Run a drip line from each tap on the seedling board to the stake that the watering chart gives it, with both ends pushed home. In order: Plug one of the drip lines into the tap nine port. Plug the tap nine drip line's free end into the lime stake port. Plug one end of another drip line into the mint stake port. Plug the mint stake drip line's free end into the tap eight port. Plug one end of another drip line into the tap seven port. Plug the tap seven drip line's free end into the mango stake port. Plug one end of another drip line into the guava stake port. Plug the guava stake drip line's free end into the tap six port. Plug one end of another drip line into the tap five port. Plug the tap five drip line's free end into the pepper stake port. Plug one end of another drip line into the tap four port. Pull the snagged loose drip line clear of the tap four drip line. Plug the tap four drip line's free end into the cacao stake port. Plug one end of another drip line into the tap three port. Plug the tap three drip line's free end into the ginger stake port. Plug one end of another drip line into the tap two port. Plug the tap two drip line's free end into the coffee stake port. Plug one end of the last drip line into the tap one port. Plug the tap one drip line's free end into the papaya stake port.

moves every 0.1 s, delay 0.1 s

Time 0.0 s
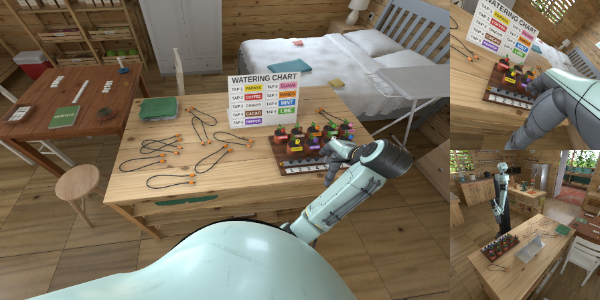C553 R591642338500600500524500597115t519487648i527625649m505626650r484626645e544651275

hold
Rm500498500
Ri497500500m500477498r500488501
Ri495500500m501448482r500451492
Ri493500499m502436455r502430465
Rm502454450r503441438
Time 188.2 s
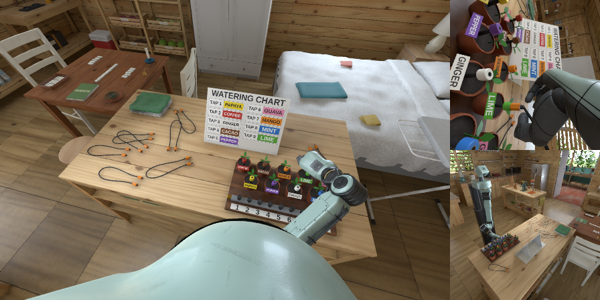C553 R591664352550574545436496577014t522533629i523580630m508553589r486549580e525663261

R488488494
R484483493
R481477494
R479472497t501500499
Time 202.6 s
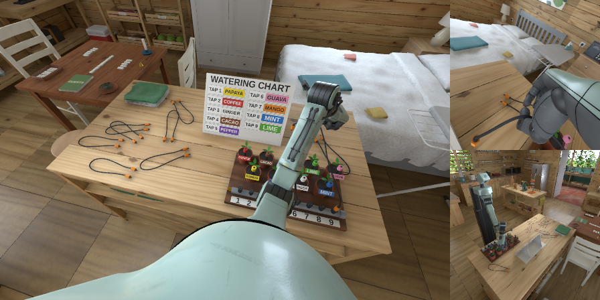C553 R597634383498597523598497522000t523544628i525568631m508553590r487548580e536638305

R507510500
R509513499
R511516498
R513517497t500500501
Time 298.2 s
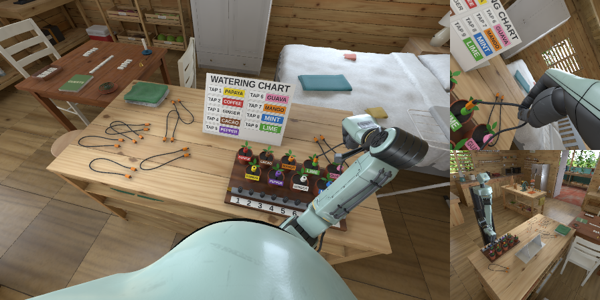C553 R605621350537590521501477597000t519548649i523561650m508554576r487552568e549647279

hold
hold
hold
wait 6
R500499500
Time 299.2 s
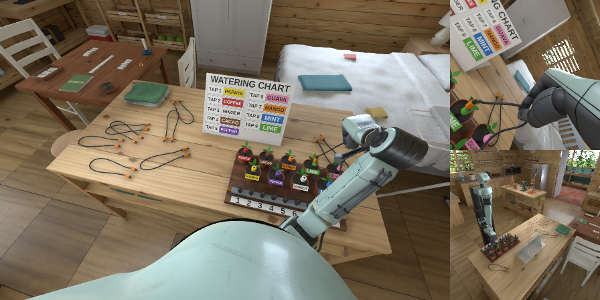C553 R605621350537590521501477597000t519548649i523561650m508554576r487552568e549647279

hold
R500499500
R500499500
R500498500
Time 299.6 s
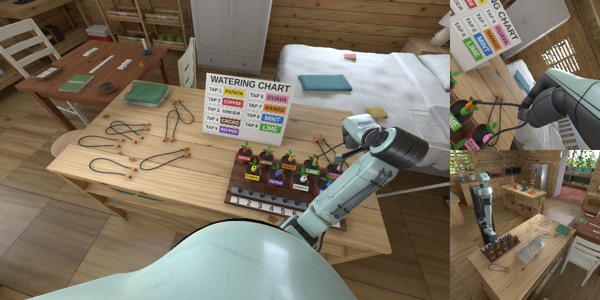C553 R605621350537590521501477597000t519548649i523561650m508554576r487552568e549647279

R500498500
R501498500
hold
R500499501
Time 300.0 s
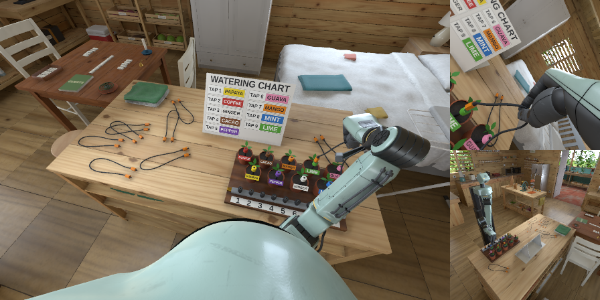C553 R605620350537590521501477597000t519548649i523561650m508554576r487552568e550646279

hold
R500499500
hold
hold
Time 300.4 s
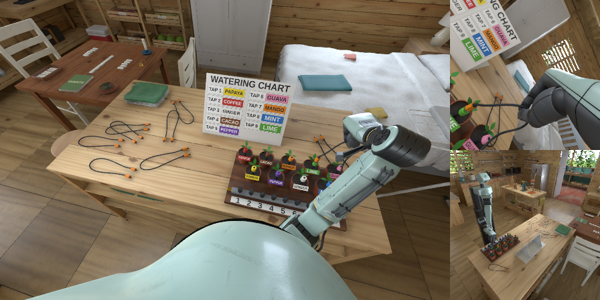C553 R605620350537590521501477597000t519548649i523561650m508554576r487552568e550646280

hold
hold
hold
hold
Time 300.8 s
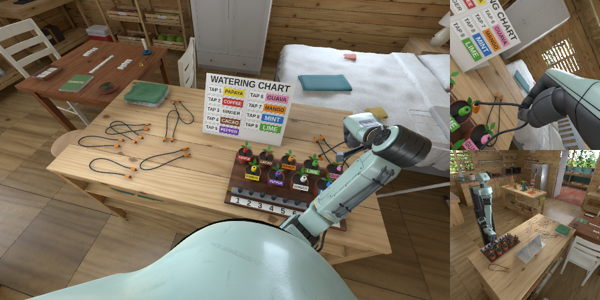C553 R605620350537590521501477597000t519548649i523561650m508554576r487552568e550646280

hold
hold
hold
hold
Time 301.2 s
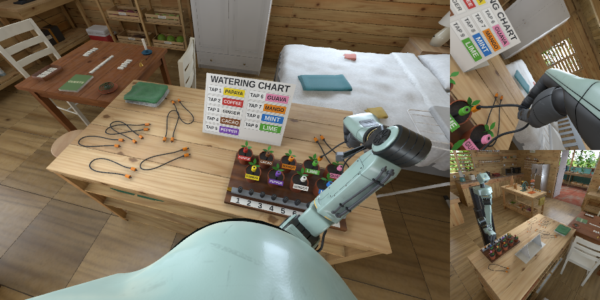C553 R605620350537590521501477597000t519548649i523561650m508554576r487552568e550646280

hold
hold
hold
hold
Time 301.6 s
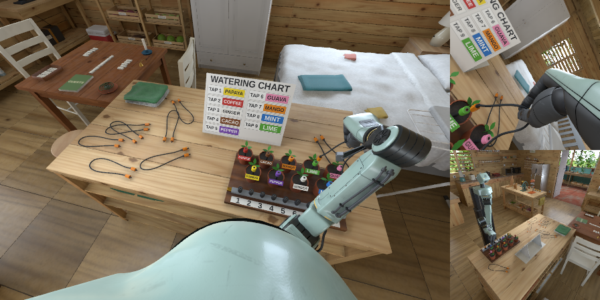C553 R605620350537590521501477597000t519548649i523561650m508554576r487552568e550646280

hold
hold
hold
hold
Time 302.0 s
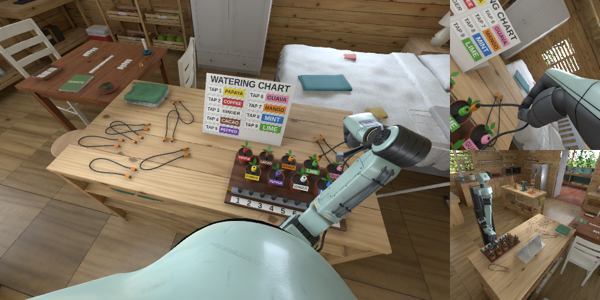C553 R605620350537590521501477597000t519548649i523561650m508554576r487552568e550646280

hold
hold
hold
hold
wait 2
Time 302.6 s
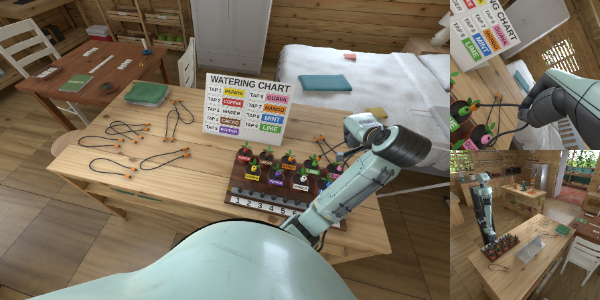C553 R605620350537590521501477597000t519548649i523561650m508554576r487552568e550646280

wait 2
R499499500
hold
R500498500
R500497499
R500497499
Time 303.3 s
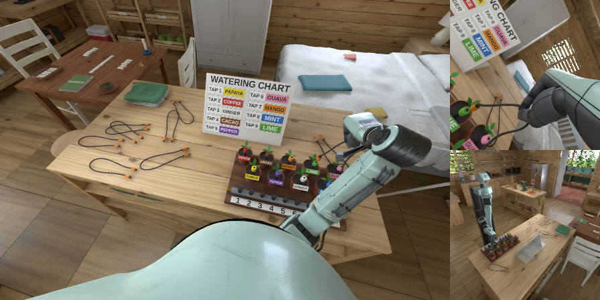C553 R605619350538590521501477597000t519548649i523561650m508554576r487552568e550646280

R500497499
hold
R499498499
R499498500
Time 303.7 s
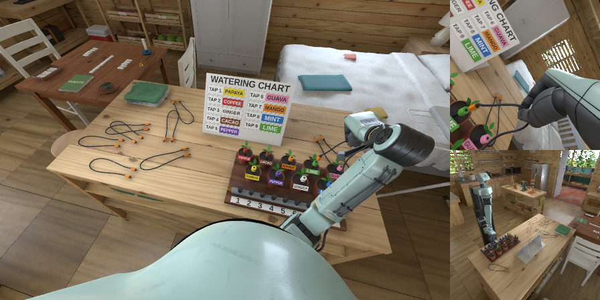C553 R605618350537590521501477597000t519548649i523561650m508554576r487552568e551645280

R499498500
hold
hold
hold
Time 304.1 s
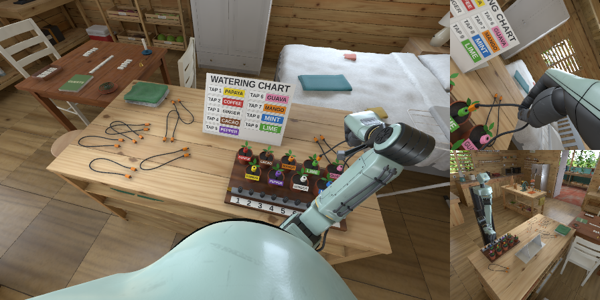C553 R605617350537590521501477597000t519548649i523561650m508554576r487552568e551645280

hold
hold
hold
hold
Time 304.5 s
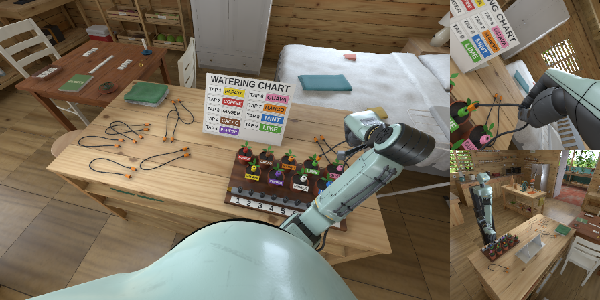C553 R605617350537590521501477597000t519548649i523561650m508554576r487552568e551645280

hold
hold
hold
hold
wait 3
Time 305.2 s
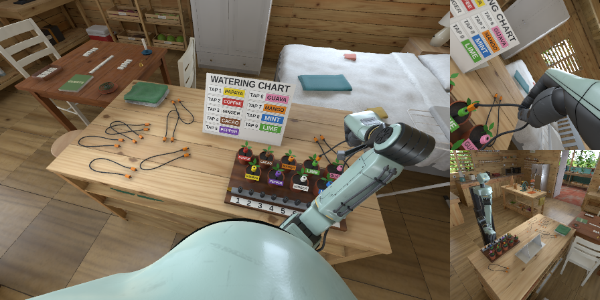C553 R605617350537590521501477597000t519548649i523561650m508554576r487552568e551645280

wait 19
R500501500
R500501499
R500502499
R500502499
